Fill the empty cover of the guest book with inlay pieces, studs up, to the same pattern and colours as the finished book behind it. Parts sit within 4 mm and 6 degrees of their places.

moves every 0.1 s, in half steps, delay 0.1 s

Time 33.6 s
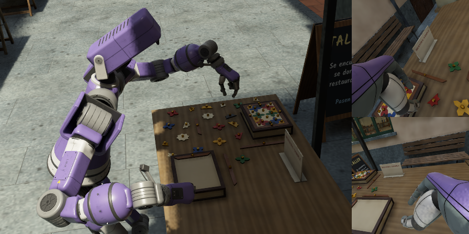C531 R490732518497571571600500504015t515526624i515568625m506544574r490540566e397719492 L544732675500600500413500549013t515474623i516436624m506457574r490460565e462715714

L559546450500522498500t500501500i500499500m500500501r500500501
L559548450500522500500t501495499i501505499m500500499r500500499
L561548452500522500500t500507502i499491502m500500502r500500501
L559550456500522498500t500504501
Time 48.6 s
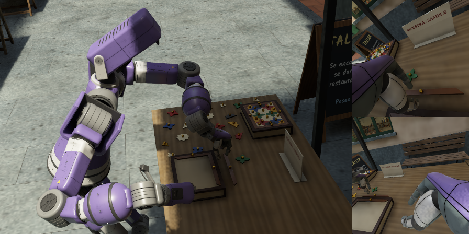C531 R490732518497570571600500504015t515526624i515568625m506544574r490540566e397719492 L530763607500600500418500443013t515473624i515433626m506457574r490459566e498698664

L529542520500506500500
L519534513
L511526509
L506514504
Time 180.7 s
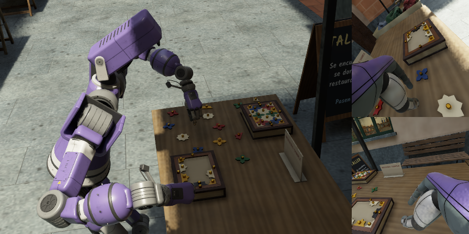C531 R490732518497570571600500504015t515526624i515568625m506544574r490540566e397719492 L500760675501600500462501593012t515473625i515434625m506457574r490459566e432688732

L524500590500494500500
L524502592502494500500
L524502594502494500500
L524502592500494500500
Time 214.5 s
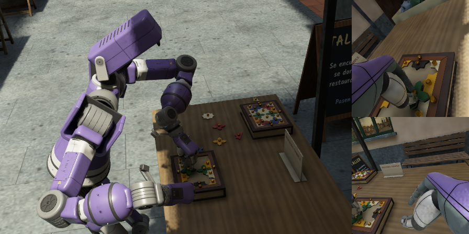C531 R490732518497570571600500504015t515526624i515568625m506544574r490540566e397719492 L493767596500600500421500561000t516463624i517441625m507455563r490457556e495698682

L498504500
hold
L500504502
L500504502
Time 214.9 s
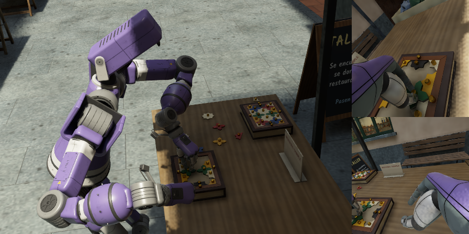C531 R490732518497570571600500504015t515526624i515568625m506544574r490540566e397719492 L493767596500600500421500561000t516463624i517441625m507455563r490457556e495699681

L500504500
hold
L500502500
L500502500
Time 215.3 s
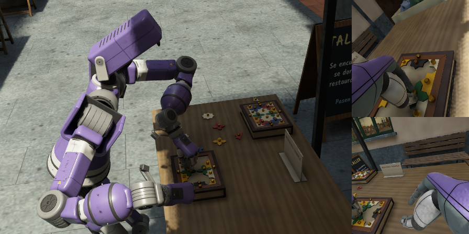C531 R490732518497570571600500504015t515526624i515568625m506544574r490540566e397719492 L493768596500600500421500561000t516463624i517441625m507455563r490457556e495699681

L500502500
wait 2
Lt500496499i500504499
Lt499500500i500501500
Lt500501500i500499500
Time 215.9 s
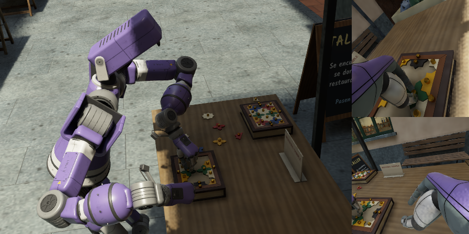C531 R490732518497570571600500504015t515526624i515568625m506544574r490540566e397719492 L493768596500600500421500561000t516464624i517441625m507455563r490457556e494699681

Lt500502500i500498500
Lt501502500i500498500
Lt501502500i500497500
Lt500503500i500498500m500500502r500501502
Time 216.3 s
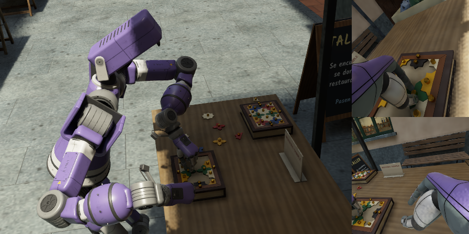C531 R490732518497570571600500504015t515526624i515568625m506544574r490540566e397719492 L493768596500600500421500561004t516466625i516439626m507455563r490457556e494699681

Li499499500r500501505
Lt499502500m500502507r500501505
Lm500501504r500501505
L500498500m499501507r500501505
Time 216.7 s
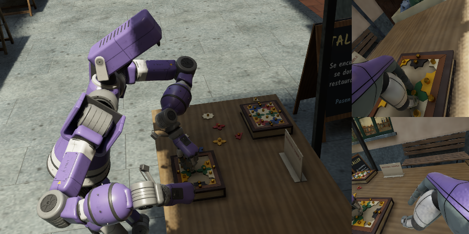C531 R490732518497570571600500504015t515526624i515568625m506544574r490540566e397719492 L493768596500600500421500561007t516469625i516437626m507456567r490458560e494699681

Lm499500505r500501505
L500496500m500500505
L500492500
L500488500
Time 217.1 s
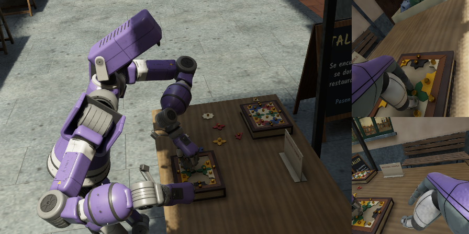C531 R490732518497570571600500504015t515526624i515568625m506544574r490540566e397719492 L493768596500600500421500561007t516469625i516437626m506457573r490460566e495699681

L500484500t499500500
L500482500
L500482500
L498488500
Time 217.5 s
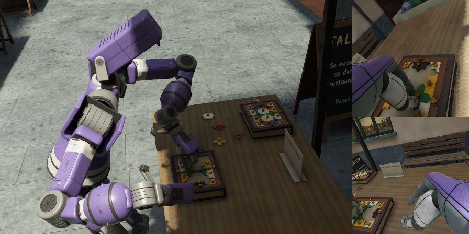C531 R490732518497570571600500504015t515526624i515568625m506544574r490540566e397719492 L493764596500600500421500561007t515469625i516437626m507456574r490460566e495697682

L500494500
hold
hold
hold
L499494516502502500500t500504500i499496500
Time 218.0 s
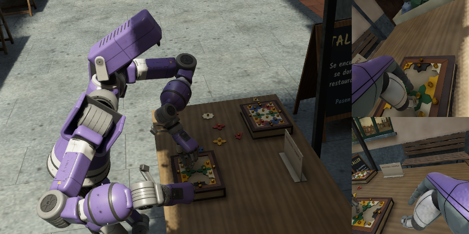C531 R490732518497570571600500504015t515526624i515568625m506544574r490540566e397719492 L493763596500600500421500561007t515469625i516437626m507456574r490460566e495696682

L498488536502504500500e487478537
L498488558500506500500e474472564
L501490576500508500500i500499500e456470585
L506492589500508500500e439472600
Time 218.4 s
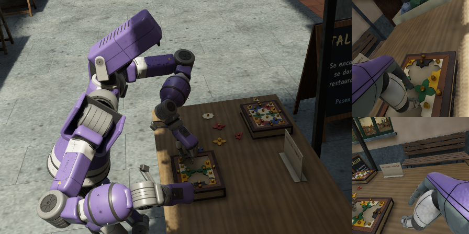C531 R490732518497570571600500504015t515526624i515568625m506544574r490540566e397719492 L493761603500600500422500563012t515472625i515434626m507456574r490460566e492693689

L510494595500508500500e427472601
L510498595500508502500e418476595
L508498593500508500500e410476586
L506498593500508500500e401480578
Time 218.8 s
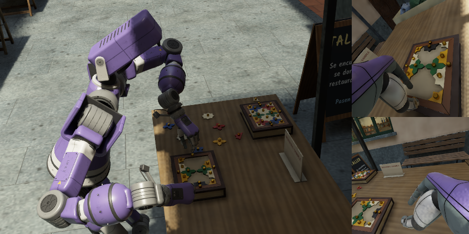C531 R490732518497570571600500504015t515526624i515568625m506544574r490540566e397720492 L494760622500600500426500567013t515473624i515434626m507456574r490460566e477687711

L502500592502508502500e391498571
L500500592502506500500e384512562
L496502596500506500500e380512552
L494500596500508500500e383512538
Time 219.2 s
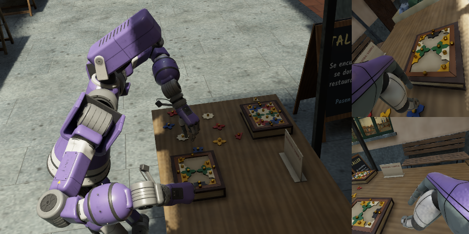C531 R490732518497570571600500504015t515526624i515568625m506544574r490540566e397719492 L495760642500600500430500571013t515473624i515434626m507456574r490460566e454686726

L494498592500508500500e390512527
L492500594502508500500e401508515
L490502596502508500500
L488500591502508500500
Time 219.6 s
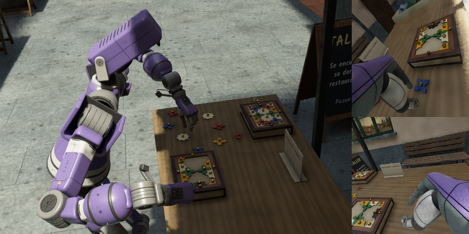C531 R490732518497570571600500504015t515526624i515568625m506544574r490540566e397719492 L494760662500600500434500575013t515473624i515434626m507456574r490460566e430688732

L484500593502508502500
L480500591500508502500
L476500591500508500500
L474502588502508500500e443512490
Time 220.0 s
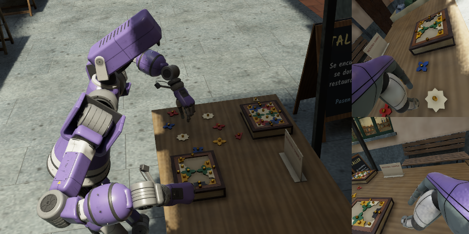C531 R490732518497570571600500504015t515526624i515568625m506544574r490540566e397719492 L490760682500600500438500578013t515473624i515434626m507456574r490460566e414690732

L472502590502508500500
L472502590500508500500
L472504588500508500500
L468512588502508502500e478512495
